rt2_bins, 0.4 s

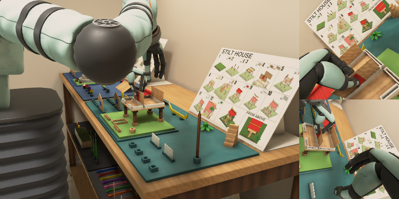R 410 -192 228, 1 1 -100, 80 60 1, 40, tips 13 13 104, 18 66 105, 3 65 106. L 445 7 127, 9 -9 -99, -100 2 -9, 1, tips 13 -31 105, 17 -44 106, 3 -46 106. Base. Camera 77 -902 388, 40 87 -28, 91 -41 0

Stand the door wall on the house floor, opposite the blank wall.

0 128 128 128 128 128 128 127 128 128 128 128 128 128 128 128 128 128 128 128 128 128 128 180 128 136 128 128 121 127 128 120 128 128 128 128
